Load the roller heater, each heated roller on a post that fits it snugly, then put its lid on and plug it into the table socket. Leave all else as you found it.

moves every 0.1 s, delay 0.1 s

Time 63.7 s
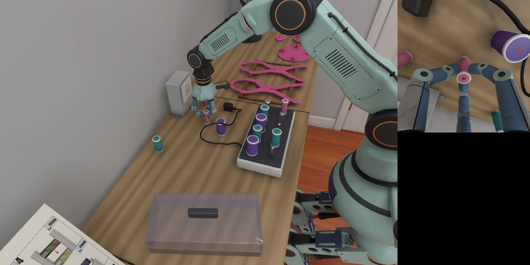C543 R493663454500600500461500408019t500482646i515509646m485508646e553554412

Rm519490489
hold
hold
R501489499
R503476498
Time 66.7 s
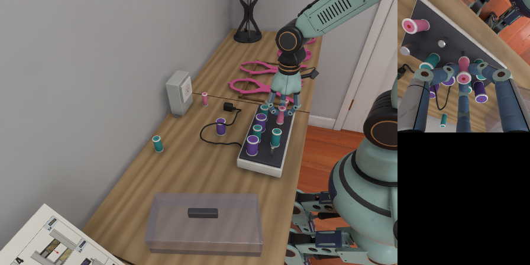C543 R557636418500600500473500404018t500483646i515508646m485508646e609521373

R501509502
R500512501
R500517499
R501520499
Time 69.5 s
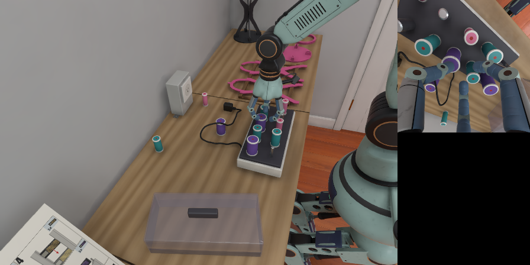C543 R540640418500600501473501404036t500474646i523513646m477513646e599522381

R450501499
R450503498
R451505498
R449507499
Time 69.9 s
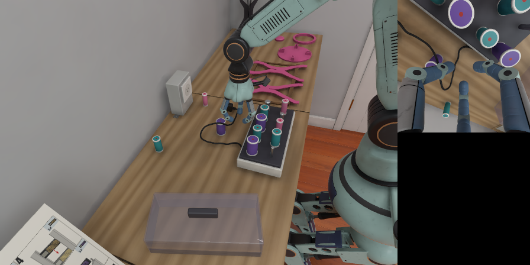C543 R519640418500600500473501404036t500474646i523513646m477513646e585526388

R449508501
R450508500
R450509499
R448509500
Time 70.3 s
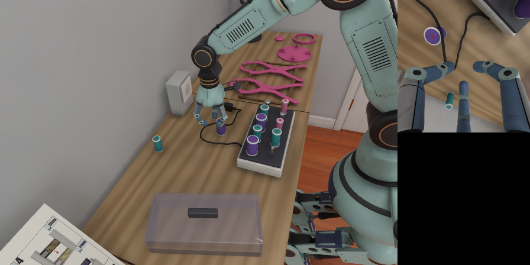C543 R497643419501600500473500404036t500474646i523513646m477513646e568535393

R446508501
R446508501
R448509500
R450510499500499501500
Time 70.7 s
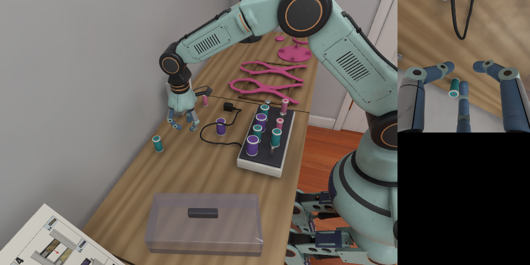C543 R474647420501600500473500404036t500474646i523513646m477513646e552548396

R452511499
R457511499
R463510499
R473510500
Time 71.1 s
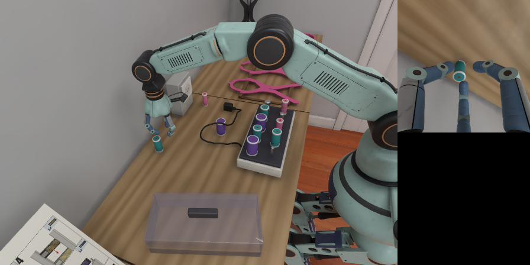C543 R454651420501600500473500404036t500474646i523513646m477513646e537567398

R481511500
R490507500
hold
hold
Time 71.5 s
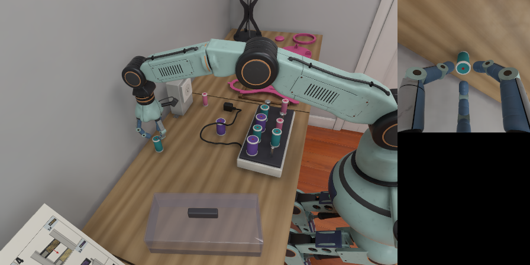C543 R447655420500600500473500404036t500474646i523513646m477513646e530580398

hold
R498510500t500496500i503502500m497502500
R497520499
R498522499
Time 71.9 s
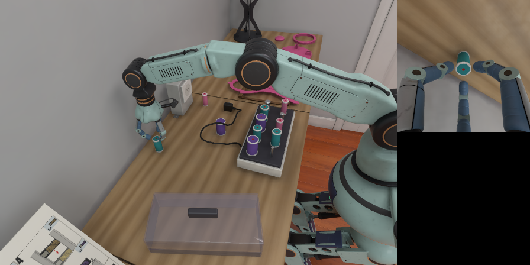C543 R446658420500600500473500404039t500472646i524514646m476514646e530581398

R499517500
R500510500
hold
Rt500500501
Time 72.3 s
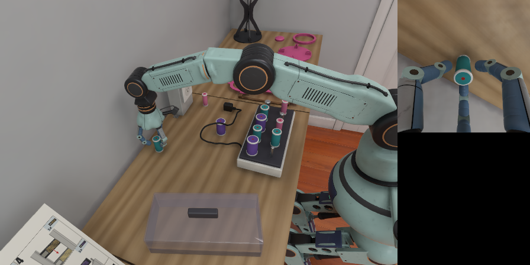C543 R446664420500600500473500404044t500470646i526515646m474515647e529584398

hold
Rt500505500i495497500m505497500
Rt500512500i490494500m510494500
Rt500507500i495497500m505497500
Rt500505499i494496498m506496498
